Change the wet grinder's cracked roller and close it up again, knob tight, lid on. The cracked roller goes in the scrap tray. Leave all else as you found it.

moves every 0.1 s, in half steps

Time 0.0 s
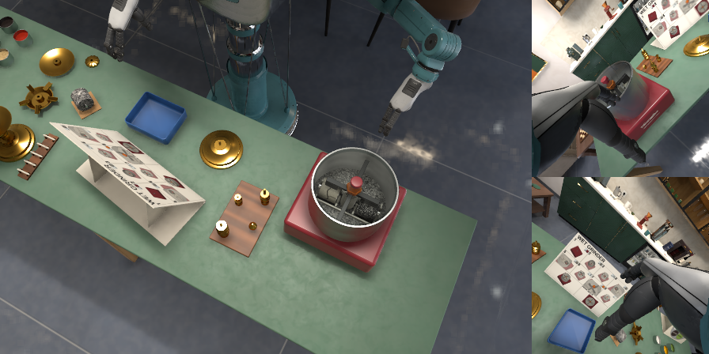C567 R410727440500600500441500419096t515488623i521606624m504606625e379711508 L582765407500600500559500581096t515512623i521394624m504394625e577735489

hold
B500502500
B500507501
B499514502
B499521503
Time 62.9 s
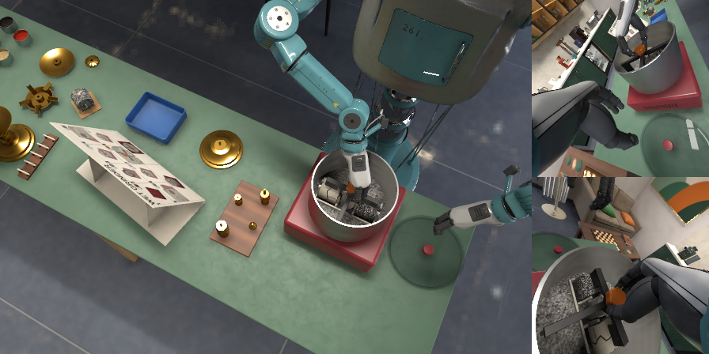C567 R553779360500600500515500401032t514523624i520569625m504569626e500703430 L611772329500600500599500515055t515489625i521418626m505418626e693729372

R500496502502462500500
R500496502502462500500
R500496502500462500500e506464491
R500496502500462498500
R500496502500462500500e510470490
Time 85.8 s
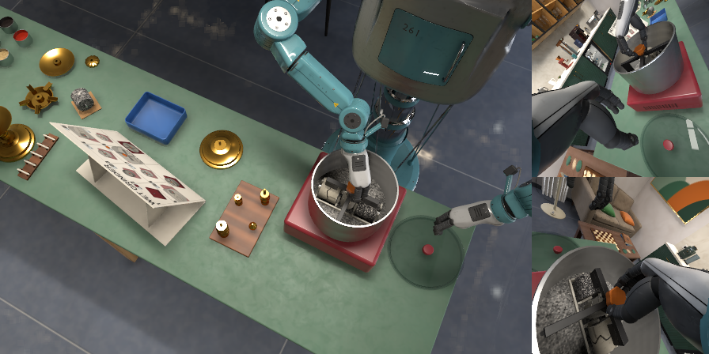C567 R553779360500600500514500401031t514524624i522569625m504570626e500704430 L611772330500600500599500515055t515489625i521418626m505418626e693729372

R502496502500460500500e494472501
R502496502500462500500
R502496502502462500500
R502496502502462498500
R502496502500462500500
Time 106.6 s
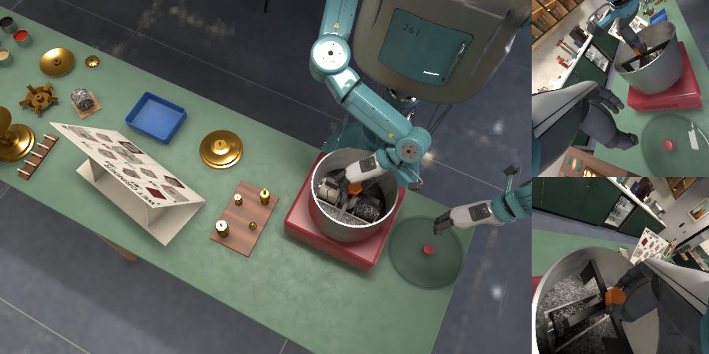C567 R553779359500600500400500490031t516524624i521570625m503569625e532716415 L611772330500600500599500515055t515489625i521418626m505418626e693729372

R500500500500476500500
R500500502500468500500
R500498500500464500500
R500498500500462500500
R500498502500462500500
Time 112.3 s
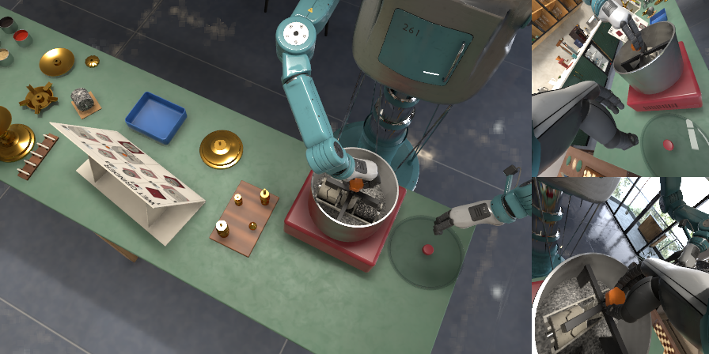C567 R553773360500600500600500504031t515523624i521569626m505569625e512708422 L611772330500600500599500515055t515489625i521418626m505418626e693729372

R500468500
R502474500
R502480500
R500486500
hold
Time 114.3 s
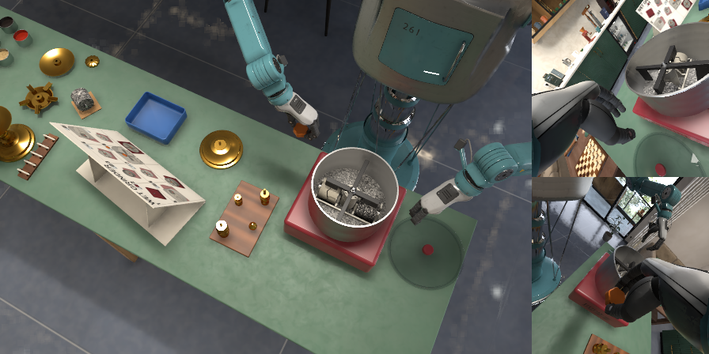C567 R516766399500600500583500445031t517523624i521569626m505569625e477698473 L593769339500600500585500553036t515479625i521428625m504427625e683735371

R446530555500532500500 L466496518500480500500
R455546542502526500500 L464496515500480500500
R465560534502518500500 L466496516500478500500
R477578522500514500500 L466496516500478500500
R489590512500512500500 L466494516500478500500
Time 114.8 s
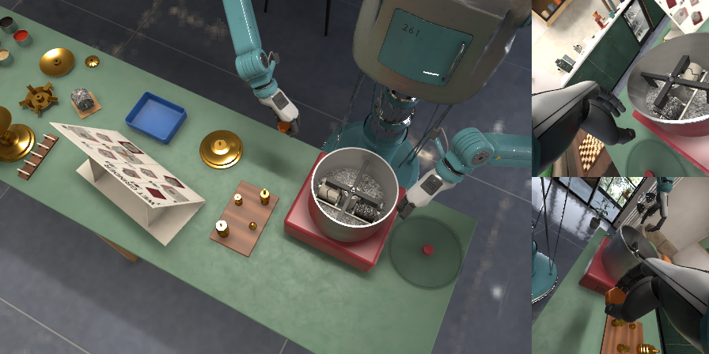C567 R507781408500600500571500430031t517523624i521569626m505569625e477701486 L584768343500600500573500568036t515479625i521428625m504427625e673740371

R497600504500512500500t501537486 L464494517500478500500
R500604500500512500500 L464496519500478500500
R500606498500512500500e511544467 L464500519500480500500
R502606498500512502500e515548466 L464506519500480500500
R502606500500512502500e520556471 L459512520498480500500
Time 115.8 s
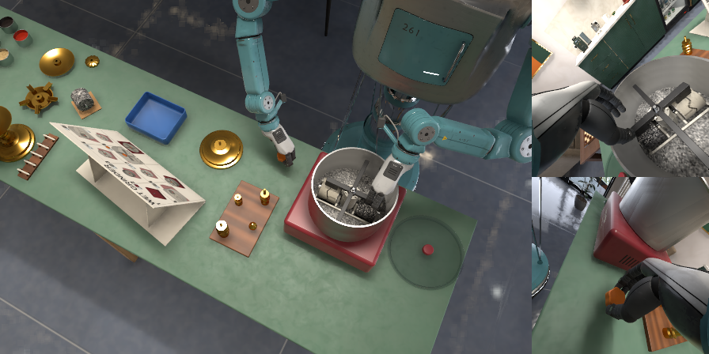C567 R507829408500600501556500417031t516523624i521569625m505569625e486728475 L565773353500600500550500587036t515479625i521428625m504427625e649746376

R500540500500506500500 L480510510500494500500
R500530500 L484508507500496500500
R500518500 L491506504500496500500
R500512502498502502500 L495504503
L498502502
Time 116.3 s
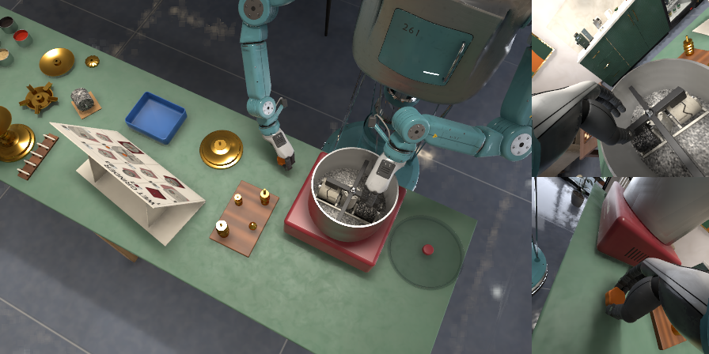C567 R507836409500600500554500416031t516523624i521569625m505569625e489734475 L562775355500600500546500589036t515479625i521428625m504427625e645747378

R500502502
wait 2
Rt501520495i500487497m500493498
Rt499500500i500499500m500499500
Rt500499500i500501500m500501500
Rt500499500i499502500m500502500
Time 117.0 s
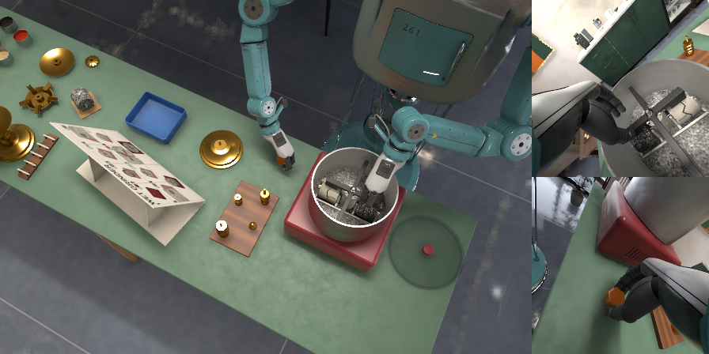C567 R507836409500600500554500416035t515520625i521570626m504570625e489735475 L562775355500600500547500589036t515479625i521428625m504427625e644747378

Rt500499500i500502500m500502500
Rt500498500i500502500m500503500
Rt500493499i500508499m500508499
Rt500491500i500511500m500511500
Rt500493500i500509500m500508500
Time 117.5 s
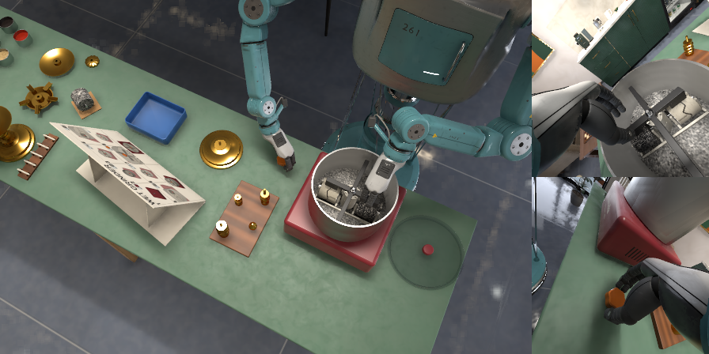C567 R507836409500600500554500416049t515514624i521578625m504578625e489735475 L562775355500600500547500589036t515479625i521428625m504427625e644747378

hold
Rt500499500
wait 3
R500494500 L500504500
R500488500 L500508500
R500478500 L500514500
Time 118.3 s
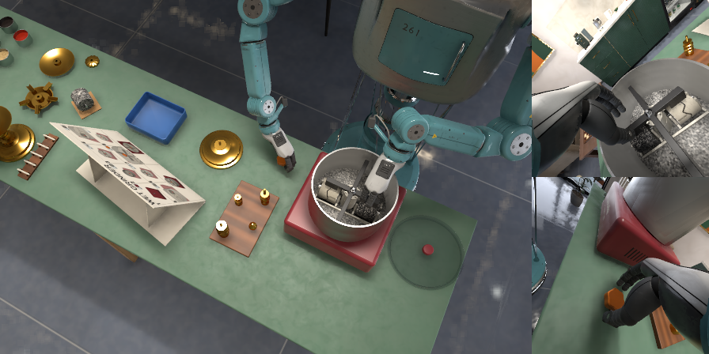C567 R507834409500600499554500416057t515511625i521582626m504582625e489733475 L562776355500600500547500589036t515479625i521428625m504427625e645747378

R500470500 L500516498
R500460498 L502520498
R500454498 L502524500
R500452500 L502526500
R500454500e480454496 L500526500
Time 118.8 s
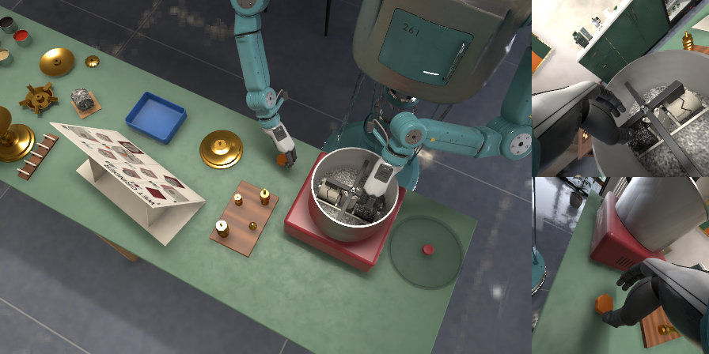C567 R507824408499600499554500416057t515511625i521583626m504582625e484724476 L563781355500600500547500589036t515479625i521428625m504427625e646749380

R498460500e483458495 L500522500
R500466500 L500518500
R500476500 L500514500
R500482500 L500508500
hold
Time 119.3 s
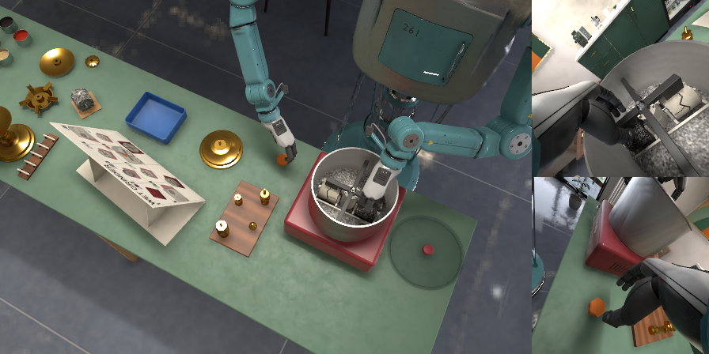C567 R507816408500600499554500416057t515511625i521583626m504582625e480716475 L563786355500600500547500589036t515479625i521428625m504427625e646750381

R500496500 L500502500
hold
L500500500
hold
Lt500494500i500504500m500505500
hold
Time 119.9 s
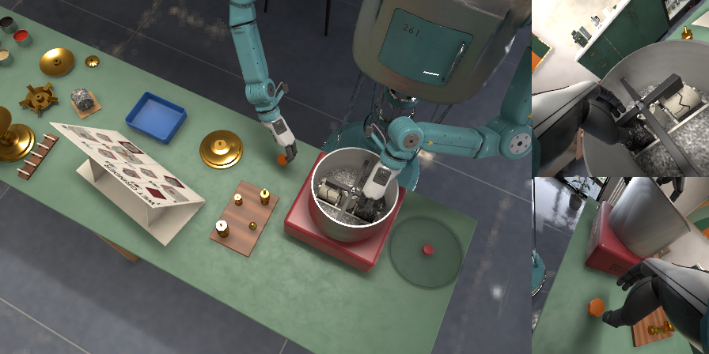C567 R507816409500600500554500416057t515511625i521583626m504582625e480716475 L563786355500600500547500589031t515476625i521430625m504430625e646750381

Lt500494500i500504500m500505500
Lt500495500i500504500m500505500
Lt500495500i500504500m500505500
Lt500495500i500504500m500505500
Lt500495500i500504500m500505500
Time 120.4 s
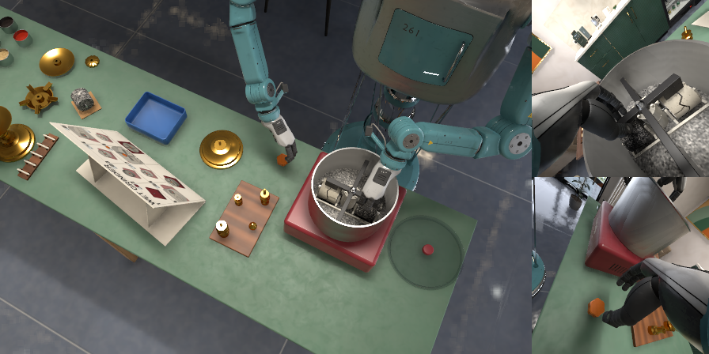C567 R507816408500600500554500416057t515511625i521583626m504582625e480716475 L562786355500600500547500589017t516468625i521436625m504437625e646750381

Lt499495500i500504500m500505500
Lt499495500i500504500m500505500
Lt500499500i500504500m499500500
Lt500500499i500505500m500499499
Lt500496499i500501500m500502499
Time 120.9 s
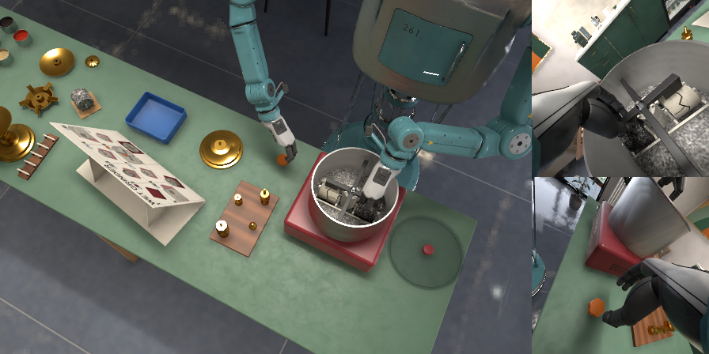C567 R507816408500600500554500416057t515511625i521583626m504582625e480716475 L562786355500600500547500589012t515467625i521440626m504439625e646750381

Lt501482494i500508497m500507498
Lt503469487i499516493m500511496
Lt505462481i499522489m501514494
hold
hold
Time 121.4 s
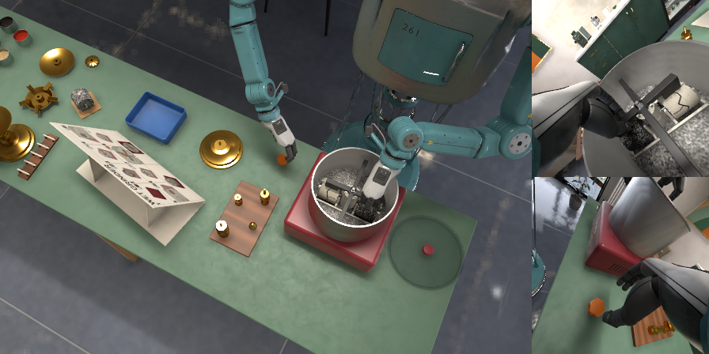C567 R507816409500600500554500416057t515511625i521583626m504582625e480716475 L562786355500600500547500588007t514464625i517442624m504442625e646750381

hold
L500498498
L500494498
L500490498
L500488498
L502482498
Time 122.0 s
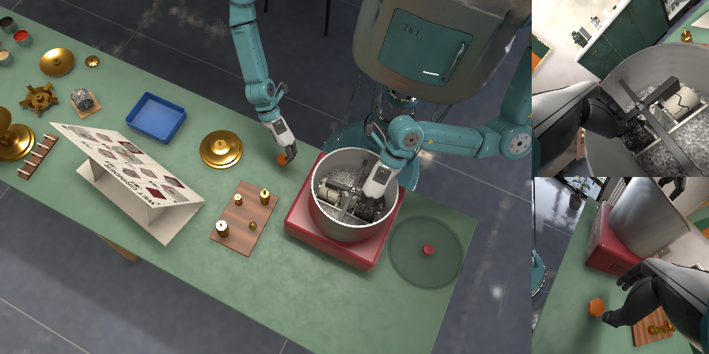C567 R507816409500600500554500416057t515511625i521583626m504582625e480716475 L562784355500600500547500588007t514464625i517442624m504442625e646750380

L503478496
L501478496
L500478500
L500482500e500490492
L500486500t503463481i503522490m500512494
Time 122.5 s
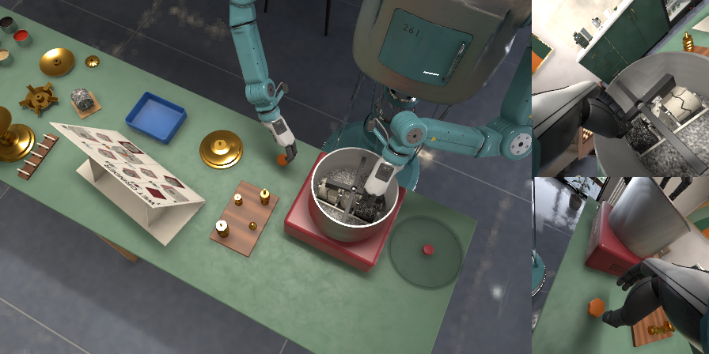C567 R507816408500600500554500416057t515511625i521583626m504582625e480716475 L563779355500600500547500588007t515464624i517441624m504442625e646748379

hold
L500498502
Li499521491
hold
hold
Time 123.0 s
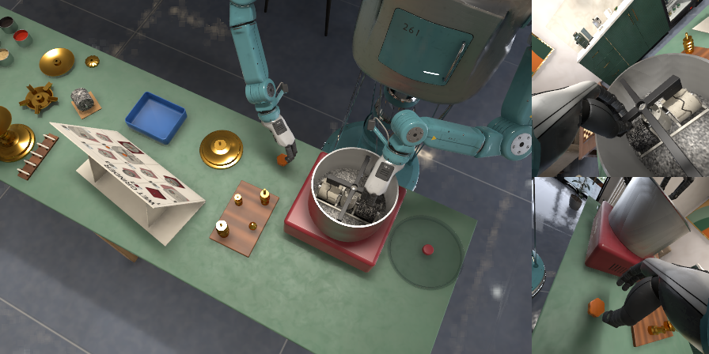C567 R507816408500600500554500416057t515511625i521583626m504582625e480716475 L563778355500600500546500589007t515464624i522442625m504441625e645748379

hold
Re502514513
Re504522523
Re507526526
Re508524524 L500498500
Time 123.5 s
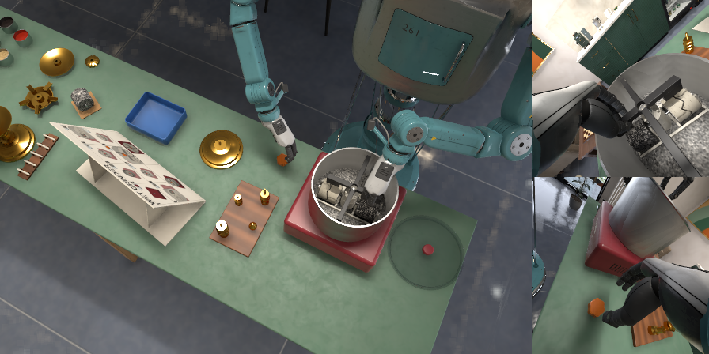C567 R507816408500600500554500416057t515511625i521583626m504582625e481719479 L562778355500600500547500589007t515464624i522442625m504441625e645748378

Re508524522
Re510526522
Re511528525
Rm500501500e512528523
R500492498500502500500t500494500i500506500m500507500 L500494500
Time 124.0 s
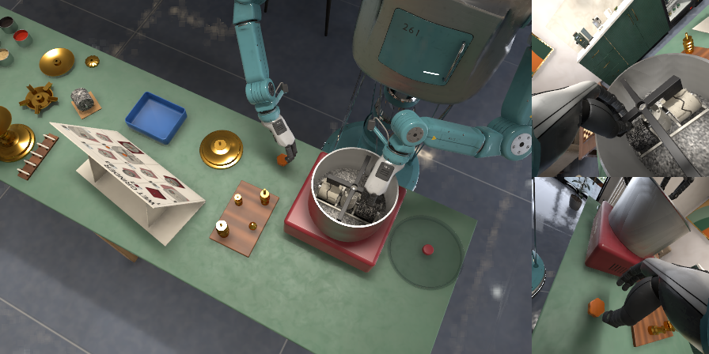C567 R507816409500600500554500416057t515511625i521583626m504582625e484726485 L563778355500600500547500589007t515464624i522442625m504441625e645748378

R501478494500506500500t500491500i500509500m500510500 L500482500
R502462492500512500500m500508500 L500470500
R502450490502516502500 L500460500t504464482m501514493
R503434486502522502500 L500446502
R502418482502526502500 L500434502
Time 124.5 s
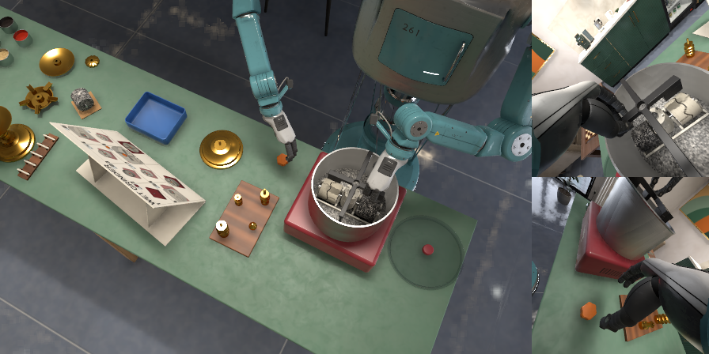C567 R507805406498600500544501410075t515502625i521591626m504592625e482721487 L563770355500600500547500589007t515464624i522442625m504442625e644746377

R502410482502530502500 L500428500e482472478
R502408482500530502500 L502426498e487458465
R502406480500530502500 L507432495e495454462
R502406478502532502500 L514442491500502500500
R507408477502532502500 L523456486500510500500
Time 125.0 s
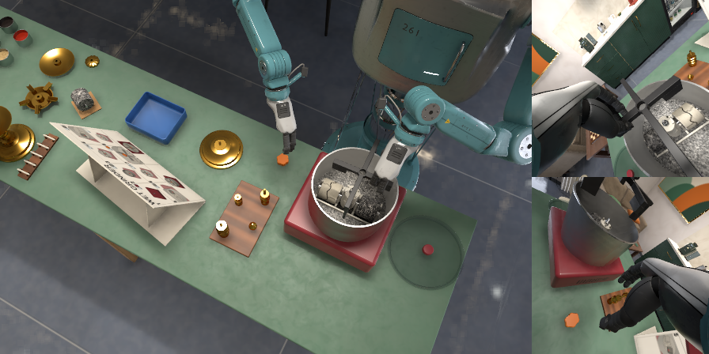C567 R507781401496600502518502402075t515502624i521591626m504592625e480715490 L564753354500600500547500588007t515464624i522442625m504442625e641737369

R511416478502530502500 L534472482500518500500
R518428471502528502500 L545484476500524500500
R530446461504528503500 L554494472502526500500
R547468450504528503500 L559498471502524500500
R561486441504528503500 L563500470500524500500
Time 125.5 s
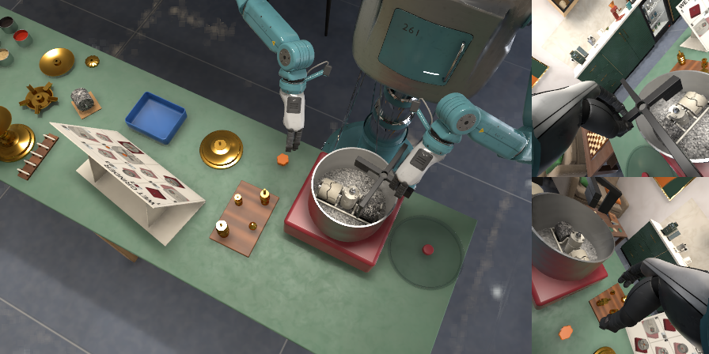C567 R513765393495600505492505400075t515502624i521591626m504592625e480717478 L576748348500600500563500577007t515464624i522442625m504442625e656735366

R568496436504528503500 L563500470500526500500
R568498434504528503500 L561500469500526500500
R570500432504528503500 L559500471500526500500
R570502434503528505500 L559500471500524500500
R567508440503526505500 L557500470502524500500
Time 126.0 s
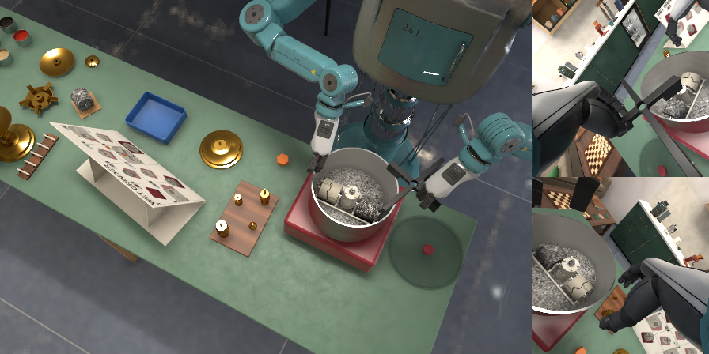C567 R531764376495599510466507406075t515502624i521591626m504592625e493725449 L591749340500600500579500561007t515464624i522442625m504442625e675732366

R558518446504526503500 L557502470502526500500
R543536460504520501500 L559502471500526500500
R527556475e537518477 L559500471500524500500
R514566489e519520498 L554498472500522500500
R507566497 L545498476500520500500
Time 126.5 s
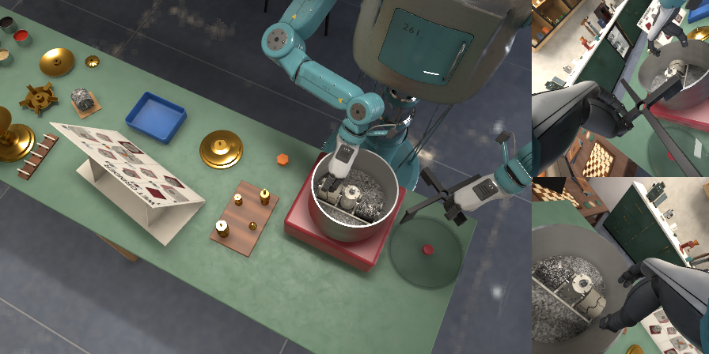C567 R541775366495599513454510412075t515502624i521591626m504592625e506730437 L606749332500600500591500542007t515464624i522442625m504442625e689728369

R502556500 L536500481500516500500
R500542498 L527500485500510500500
R500530498 L518500489500506500500
R500520500 L511500494500504498500
R500510500 L505500497500504498500i498521490m501515492
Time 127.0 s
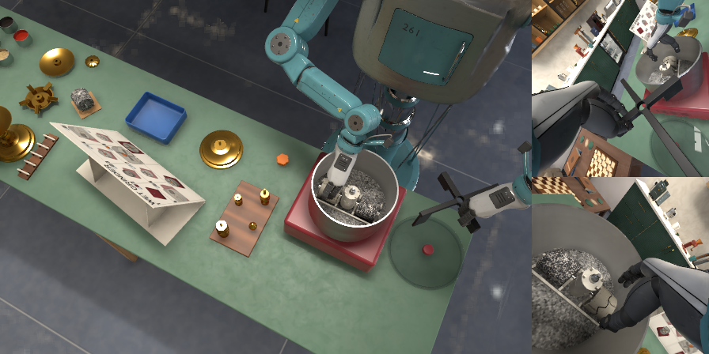C567 R541785366495599513454509412075t515502624i521591626m504592625e508734439 L613749329500600500594500533007t515464624i522442625m504442625e693726370

hold
R500500500 L500500500
hold
Li504522490m502511494
hold
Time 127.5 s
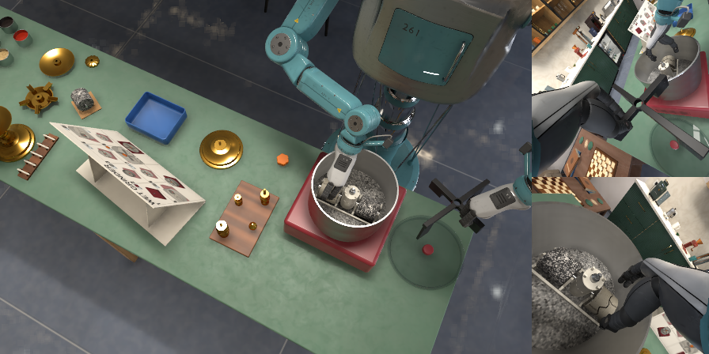C567 R541786366495599513454509412075t515502624i521591626m504592625e508734439 L613749328500600500595500532006t517464625i517441625m503444624e693725370

R498504500
R498510500 Lt501464482
R498518500
R500522500
R500528500
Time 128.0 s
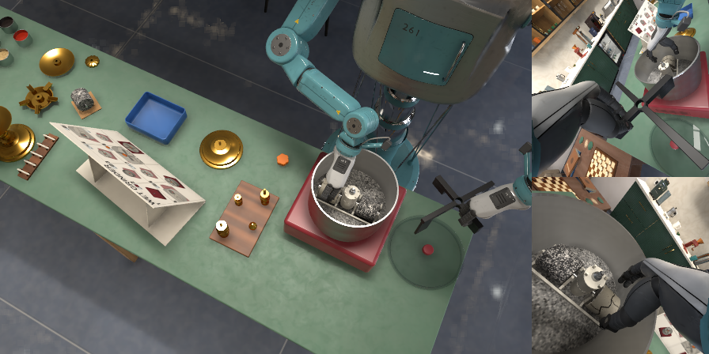C567 R541789366495599513454509412075t515502624i521591626m504592625e509735439 L613749328501600500595500532007t516464625i519441625m504443624e693725370

R500534500
R500538500
R500536500 Lt500464482
R500532500
R500526500
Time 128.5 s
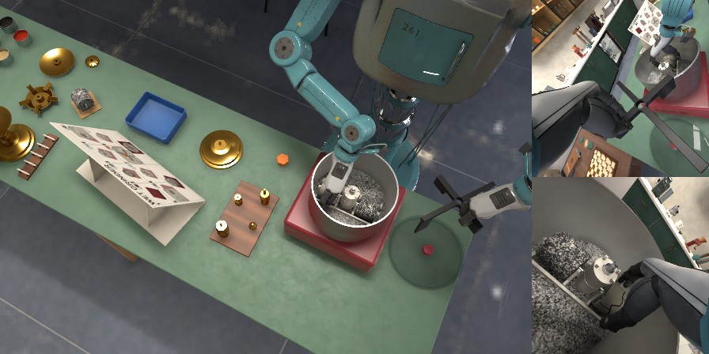C567 R541798366495599513454509412075t515502624i521591626m504592625e511739440 L613749328501600500595500532007t516464625i519441625m504443624e693725370

R500520500e502502498
R500516500
hold
R500504500
R500502500
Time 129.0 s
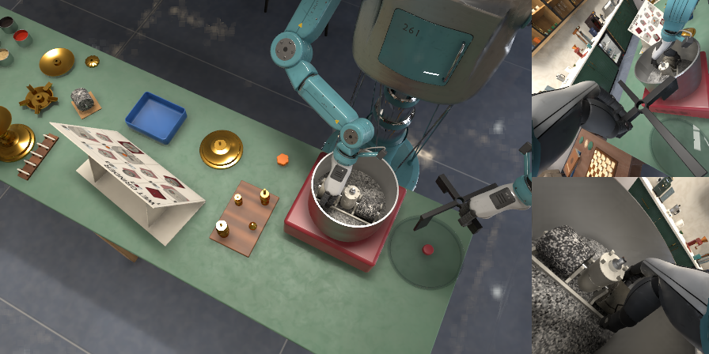C567 R541801366495599513454509412075t515502624i521591626m504592625e511739440 L613749328501600500595500532007t515464624i519441625m504442624e693726370

hold
hold
Rt500503500i500498500m500497500 Lt501466484i501521490
Rt500504500i500496500m500495500 Lt500468485i501519491m501512494
Rt500505500m500495500 Lt500470487i502519492m501511495
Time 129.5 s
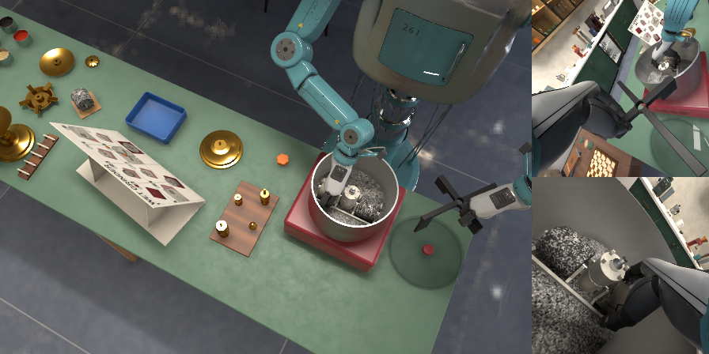C567 R541801366495599513454509412069t515504624i521589626m504588625e512739440 L613749328501600500595500532007t514464625i520442625m504442624e693726370

Rt500504500i500496500m500495500 Lt500471487i503518492
Rt500504500i500496500m500495500 Lt500472488i499515494
Rt500504500m500495500 Li499513494
Rt500504500i500496500m500495500 Lt502473489i498513495
Rt500504500i500496500m500495500
